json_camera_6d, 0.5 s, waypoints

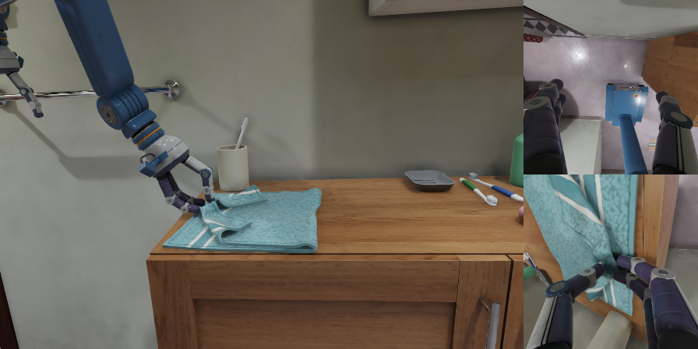R -121 52 750, 60 77 22, -79 52 33, 14, tips 0 -17 145, 12 17 146, -12 10 145. L -592 -144 865, 5 97 25, 99 -2 -11, 126, tips 0 75 145, 12 -74 147, -12 -74 147. Camera 267, -5 -97 -25
{"right": {"position": [-0.121, 0.052, 0.750], "rotation": [-0.144, 0.371, -0.918, -0.790, 0.516, 0.332], "gripper": 0.014, "thumb": [0.000, -0.017, 0.145], "index": [0.012, 0.017, 0.146], "middle": [-0.012, 0.010, 0.145]}, "left": {"position": [-0.592, -0.144, 0.865], "rotation": [0.099, -0.250, 0.963, 0.994, -0.023, -0.109], "gripper": 0.126, "thumb": [0.000, 0.075, 0.145], "index": [0.012, -0.074, 0.147], "middle": [-0.012, -0.074, 0.147]}}

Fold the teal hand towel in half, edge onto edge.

{"right": {"position": [-0.121, 0.052, 0.750], "rotation": [-0.144, 0.371, -0.918, -0.790, 0.516, 0.332], "gripper": 0.030, "thumb": [0.000, -0.024, 0.145], "index": [0.012, 0.023, 0.146], "middle": [-0.012, 0.023, 0.147]}, "left": {"position": [-0.592, -0.144, 0.865], "rotation": [0.099, -0.252, 0.963, 0.994, -0.023, -0.108], "gripper": 0.126, "thumb": [0.000, 0.075, 0.145], "index": [0.012, -0.074, 0.147], "middle": [-0.012, -0.074, 0.147]}}
